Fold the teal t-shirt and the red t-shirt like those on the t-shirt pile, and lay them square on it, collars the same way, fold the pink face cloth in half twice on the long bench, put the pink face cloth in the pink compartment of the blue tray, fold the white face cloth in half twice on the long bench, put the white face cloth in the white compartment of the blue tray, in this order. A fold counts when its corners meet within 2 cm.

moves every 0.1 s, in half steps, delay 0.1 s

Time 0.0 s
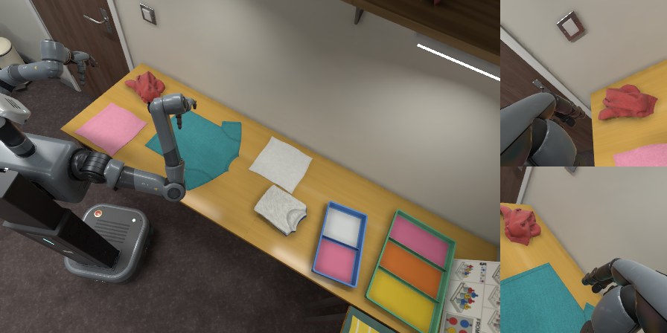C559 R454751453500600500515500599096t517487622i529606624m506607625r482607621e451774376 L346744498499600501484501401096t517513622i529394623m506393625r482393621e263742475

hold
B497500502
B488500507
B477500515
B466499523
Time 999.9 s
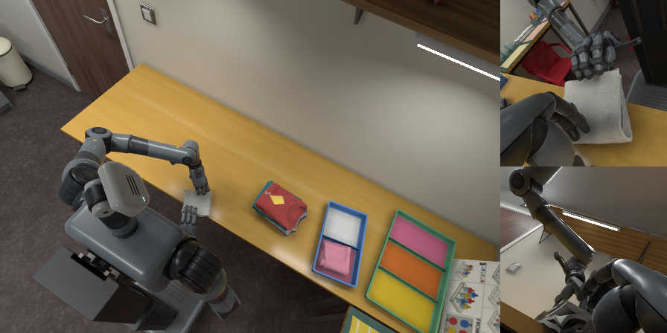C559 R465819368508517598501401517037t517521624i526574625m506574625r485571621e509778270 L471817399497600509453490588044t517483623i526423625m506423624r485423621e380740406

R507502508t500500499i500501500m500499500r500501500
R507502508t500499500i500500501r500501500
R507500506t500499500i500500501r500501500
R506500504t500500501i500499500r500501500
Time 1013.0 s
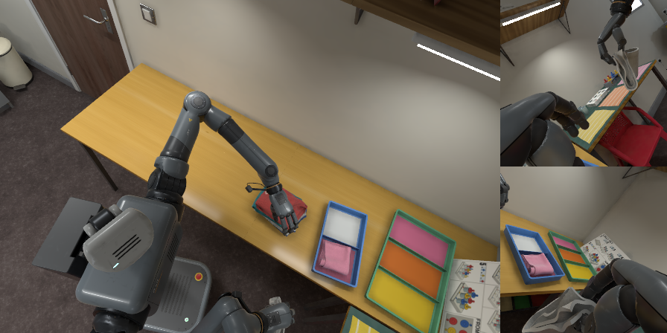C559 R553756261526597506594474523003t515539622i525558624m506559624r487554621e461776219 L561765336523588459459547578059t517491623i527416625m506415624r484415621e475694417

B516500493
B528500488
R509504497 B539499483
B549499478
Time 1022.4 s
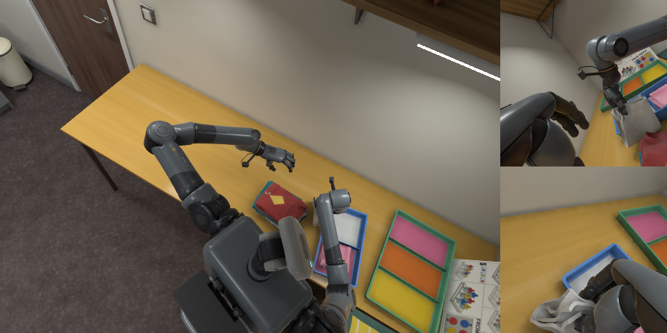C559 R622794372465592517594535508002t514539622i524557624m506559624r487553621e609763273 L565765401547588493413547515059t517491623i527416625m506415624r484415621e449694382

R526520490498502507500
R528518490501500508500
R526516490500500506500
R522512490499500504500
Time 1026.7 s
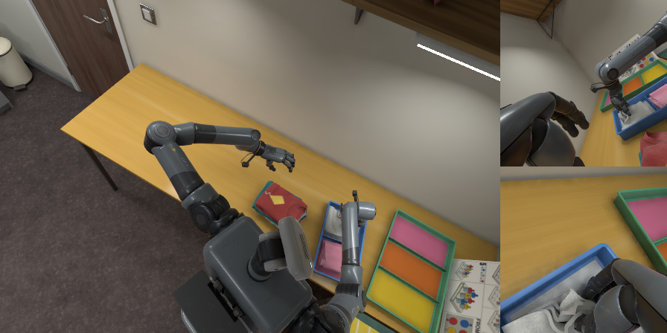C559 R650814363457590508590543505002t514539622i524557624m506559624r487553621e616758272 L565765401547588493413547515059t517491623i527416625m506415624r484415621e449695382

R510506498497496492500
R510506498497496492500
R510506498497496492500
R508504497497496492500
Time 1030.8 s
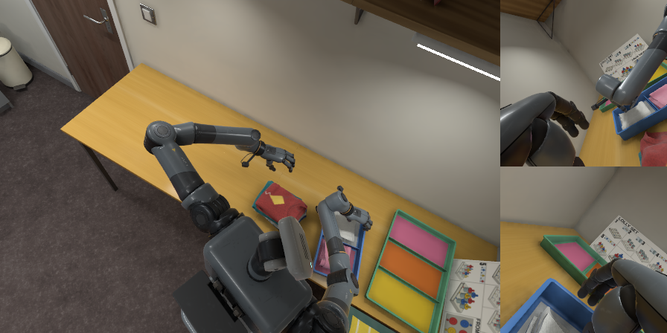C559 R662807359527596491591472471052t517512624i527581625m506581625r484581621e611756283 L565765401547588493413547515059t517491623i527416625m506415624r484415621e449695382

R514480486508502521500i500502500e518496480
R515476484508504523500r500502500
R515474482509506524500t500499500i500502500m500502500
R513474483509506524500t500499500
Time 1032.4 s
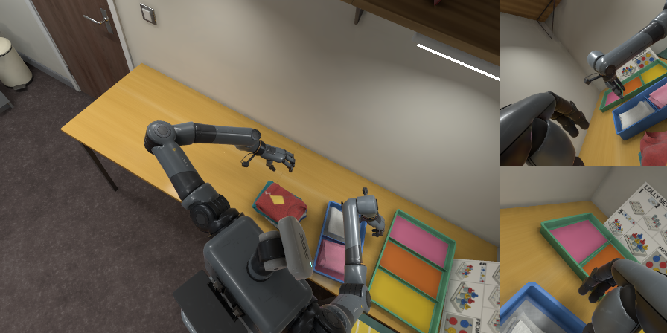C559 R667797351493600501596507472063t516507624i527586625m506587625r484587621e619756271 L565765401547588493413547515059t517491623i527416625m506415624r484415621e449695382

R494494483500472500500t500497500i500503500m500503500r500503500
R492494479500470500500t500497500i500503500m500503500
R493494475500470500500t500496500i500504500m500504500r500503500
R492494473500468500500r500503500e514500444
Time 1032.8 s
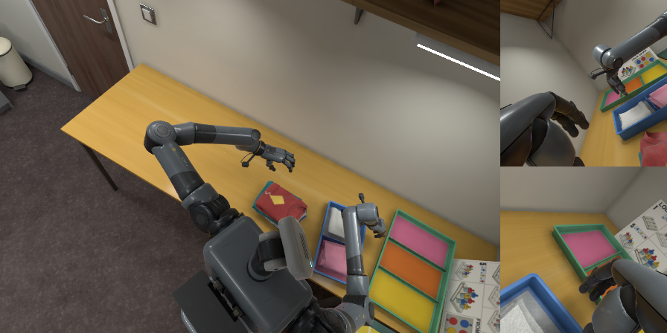C559 R665795347494600500600506493070t516504624i527590625m506590625r484590621e621758262 L565765401547588493413547515059t517491623i527416625m506415624r484415621e449695382

R490494474500466500500t500496500i500503500m500504500r500504500
R492496473500464500500i500503500
R495494474500464500500t501496500i500504500m500504500r500504500
R493494475500464500500
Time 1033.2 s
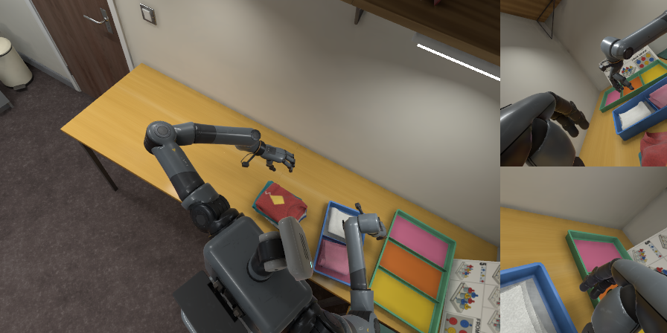C559 R663794342495600498598505518078t516499624i528594625m506594625r483594621e623758250 L565765401547588493413547515059t517491623i527416625m506415624r484415621e449695382

R493492475500464500500t500496500i500504500m500504500r500504500
R493492475502464499500
R491492476502464499500t500497500i500503500m500504500r500504499
R491492476500466500500t500498500
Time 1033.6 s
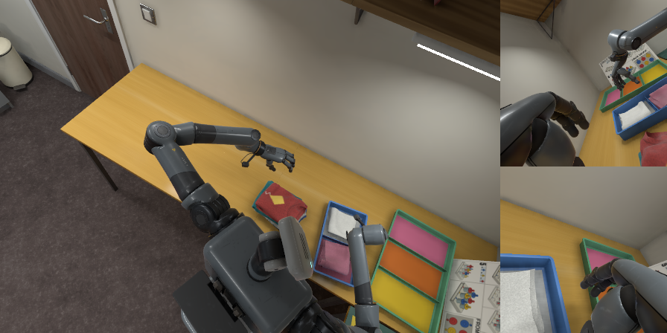C559 R662793336496600497590505544088t517494624i528599625m506599625r483598622e624756238 L565765401547588493413547515059t517491623i527416625m506415624r484415621e449695382

R494492477500466500500t500497499i500503499m500504499r500504500e507478455
R494494479500468500500e508476457
R494494477500468500500t500497499i500503499r500503500
R494494479500470500500m500502500
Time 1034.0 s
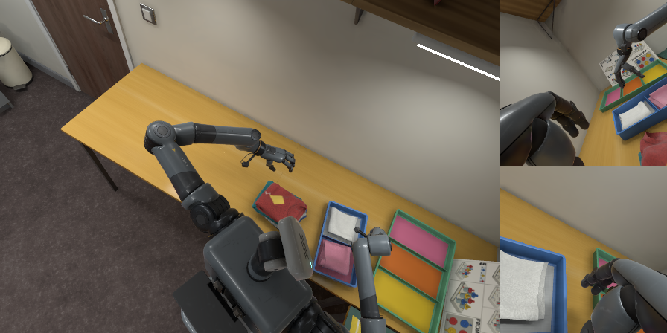C559 R661791331498600496576504565094t516492623i529602624m506603624r482603621e625752228 L565765401547588493413547515059t517491623i527416625m506415624r484415621e449695382

R494496479501472502500m500500501r500500499
R494496479501474502500t500498500i500502500m500502501r500502500
R498494482502476499500t501500500i500500501m500499500r500500501
R498496484502480499500t501498500i500502500m500503500r500503500
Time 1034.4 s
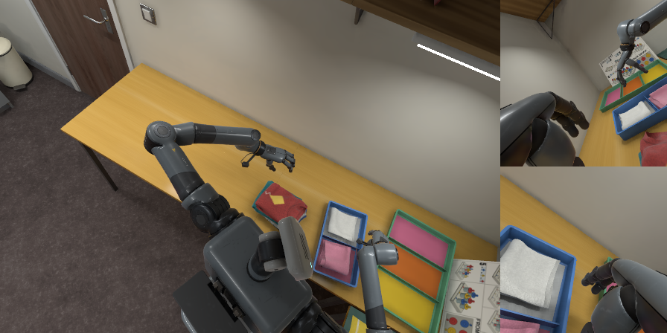C559 R659790327498600496560504580096t516489622i529605624m506604625r482604621e626747221 L565765401547588493413547515059t517491623i527416625m506415624r484415621e449695382

R497496486500484500500
R497498492500490500500r500502500
hold
R500500500
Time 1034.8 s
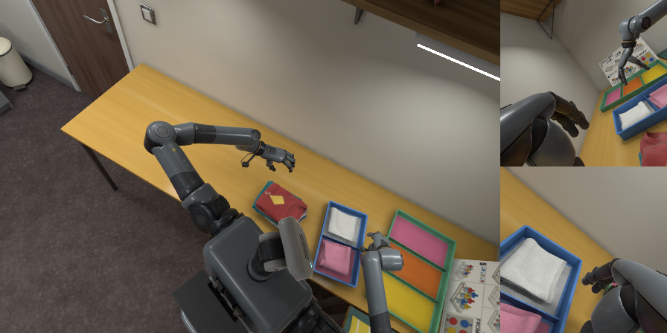C559 R659789324499600497549503587096t517488622i529606623m506607625r482607621e626744217 L565765401547588493413547515059t517491623i527416625m506415624r484415621e449695382

hold
hold
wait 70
R497494492502500499500 L499498498500498500500t500501500i500499500m500499500r500499500
R493486486506502498500 L501496496t500503500i500497500m500497500r500497500
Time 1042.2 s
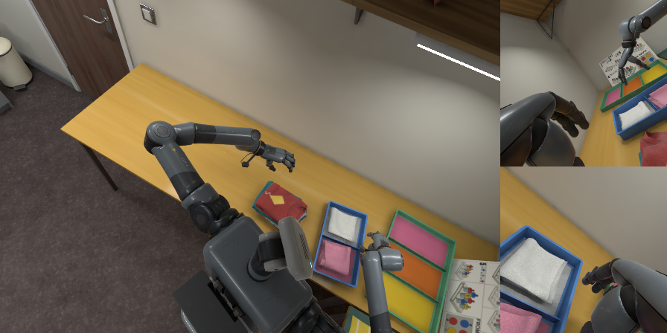C559 R659789324499600497549503587096t517487622i529606623m506607625r482607621e626744217 L565765401547588493413547515059t517491623i527416625m506415624r484415621e449695382

R489480481507502495500 L497494492501496502500t500504500i500496500m500496500r500496500
R487476477509504495500 L495490491501494502500t500503500i500498500m500498500r500498500e488502490
R487472477511504494500 L495492491501494502500t500505500i500496500m500496500r500496500e485504488
R487470477511504494500 L496492495501494502500t500503500i500498500m500498500r500498500e490500491
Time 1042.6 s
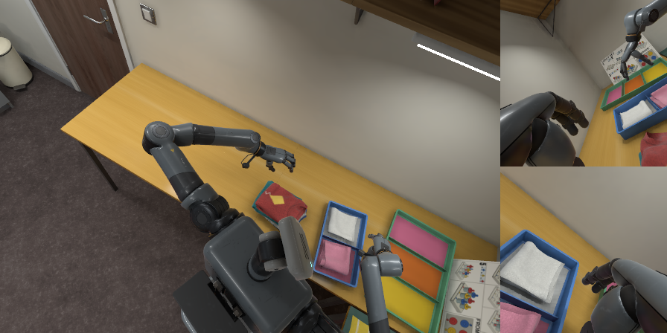C559 R657786320502600502551497586096t517487622i529606623m506607625r482607621e623743211 L565764400546589494412546513066t517494623i527412625m506412624r484412621e447694381

R485470478511504494500 L496494495501494504500t500506500i501494500m500494500r499494500e490494489
R483470476510504492500 L495492493501494502500t500502500i500497500m500497500r500497500
R481468473510504492500 L495492491501494502500t500506500i501494500m500493500r499493500
R481466471512506493500 L497490491501494502500t500503500i500498500m500497500r500497500
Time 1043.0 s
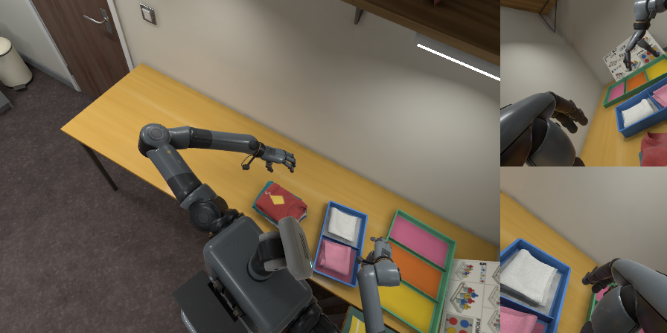C559 R654779316507599510553488584096t517487622i529606623m506607625r482607621e619741202 L564762399545589496411545509076t517499624i528407625m506407624r483407621e444694378

R481468471512506493500 L497492491499492504500t500507500i501494500m500494500r499494500e492492490
R481470473510504492500 L497492492t500503500i500497500m500498500r500498500e490498491
R484470474510504492500 L497492492501494502500t501506499i501494499m500494500r499494500e487500488
R487472475510504492500e469486467 L496494495501494502500t501502500i500497500m500497500r500497500e486506490
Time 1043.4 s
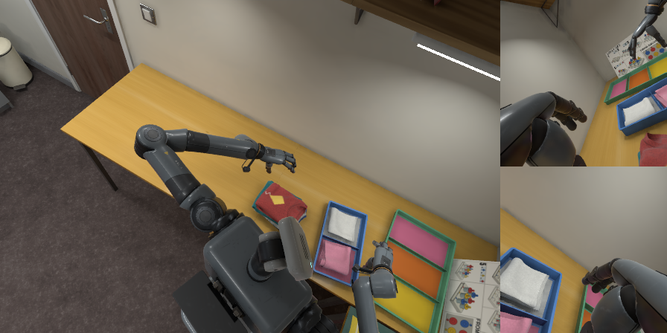C559 R650772310513597518555477580096t517487622i529606623m506607625r482607621e611738194 L563760397543590498410543505088t516506624i528401625m506401624r483401621e443692376

R490476478509504495500e488450466 L496496495501494502500t500505499i501495499m500494500r499494500e488508491
R495478481506506493500e514386469 L499494496t500503499e491506493
R494484483505504496500e529338481 L498494494500496500500t500501500i500499500m500498500r500498500e493504492
R491486486505502496500e519356495 L499494496500496500500t500503499i500498499m500497500r500498500e493504492
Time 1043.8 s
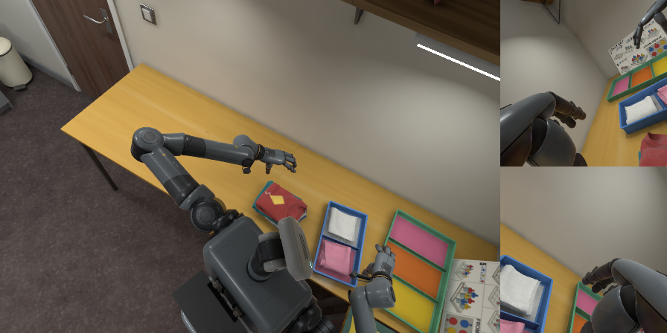C559 R649766305520595524557469576096t517487622i529606623m506607625r482607621e609726186 L562759396542591500409542501096t517510623i529396624m506396624r482395621e440693374

R486490490506500498500e503408501 L497496497e491506493
R488494496e498458501 L497498497500498500500m500498500e494506496
Re500486500 L499498498
L502500499
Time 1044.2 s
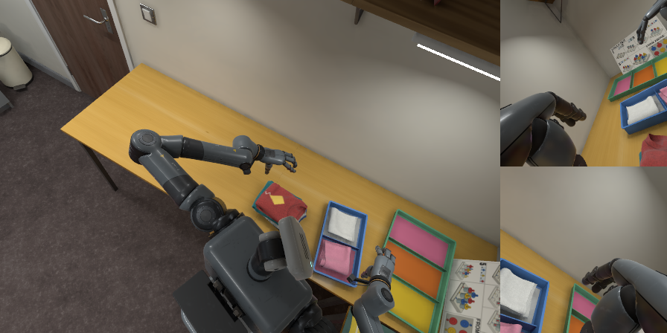C559 R646764303522594527557466575096t517487622i529606623m506607625r482607621e610705185 L562758395541591501409541499096t517513622i529398625m506393625r482393621e439694373

hold
hold
hold
hold
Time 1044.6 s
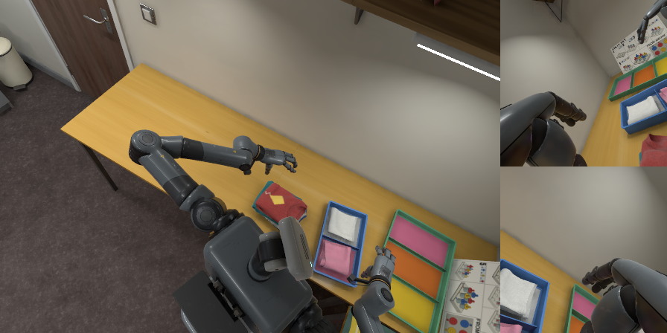C559 R646764303521594527557466575096t517487622i529606623m506607625r482607621e610704185 L562758395541591501409541499096t517513622i529398625m506393625r482393621e439695373

hold
hold
hold
hold
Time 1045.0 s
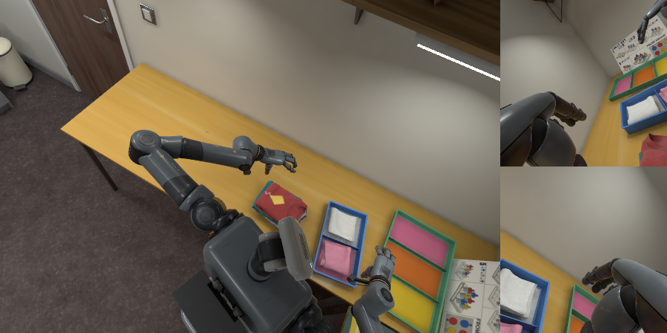C559 R646764303521594527557466575096t517487622i529606623m506607625r482607621e610704185 L562758395541591501409541499096t517513622i529398625m506393625r482393621e439695373

hold
hold
hold
hold
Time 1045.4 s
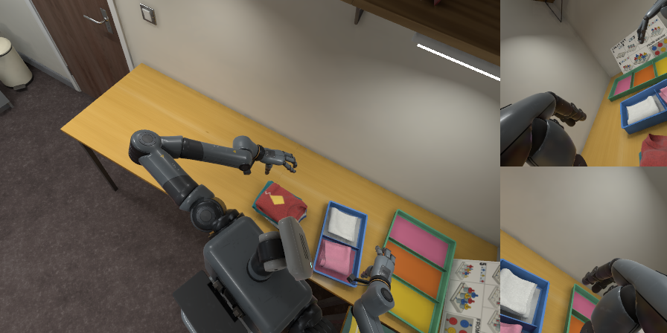C559 R646764303521594527557466575096t517487622i529606623m506607625r482607621e610704185 L562758395541591501409541499096t517513622i529398625m506393625r482393621e439695373

hold
hold
hold
hold
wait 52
done
